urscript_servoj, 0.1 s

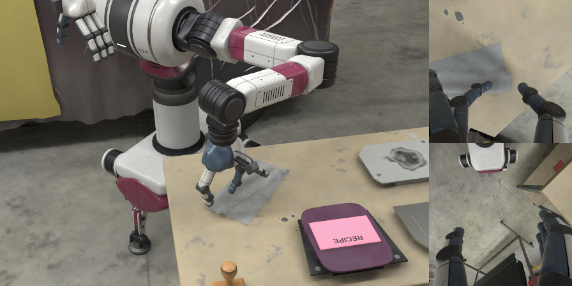R joints 170 1 70 86 -30 -84 -20, 453 79 274, 0 0 -100, 0 100 0, 126, tips 0 -75 145, 23 74 147, 0 74 147, -23 74 147. L joints 168 85 41 102 96 97 -1, 498 530 56, -2 0 -100, 96 -28 -1, 44, tips 0 40 145, 23 -103 129, 0 -22 147, -23 -98 133. Torso joints 98. Camera 1199 1019 800, -66 -48 -58, -58 82 -2
servoj([2.9720, 0.0093, 1.2222, 1.4927, -0.5171, -1.4667, -0.3452]) # right
rq_move(0) # right
set_thumb([0.000, -0.075, 0.145]) # right
set_index([0.023, 0.074, 0.147]) # right
set_middle([0.000, 0.074, 0.147]) # right
set_ring([-0.023, 0.074, 0.147]) # right
servoj([2.9270, 1.4893, 0.7174, 1.7765, 1.6678, 1.6929, -0.0211]) # left
rq_move(165) # left
set_thumb([0.000, 0.040, 0.145]) # left
set_index([0.023, -0.103, 0.129]) # left
set_middle([0.000, -0.022, 0.147]) # left
set_ring([-0.023, -0.098, 0.133]) # left
set_torso([0.098])

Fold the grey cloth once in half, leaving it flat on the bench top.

servoj([2.9636, 0.0078, 1.2181, 1.4935, -0.5186, -1.4623, -0.3477]) # right
servoj([2.8983, 1.5080, 0.7468, 1.7888, 1.6536, 1.6898, -0.0699]) # left
rq_move(192) # left
set_thumb([0.000, 0.029, 0.145]) # left
set_index([0.023, -0.102, 0.129]) # left
set_middle([0.000, -0.018, 0.147]) # left
set_ring([-0.023, -0.102, 0.129]) # left
set_torso([0.100])
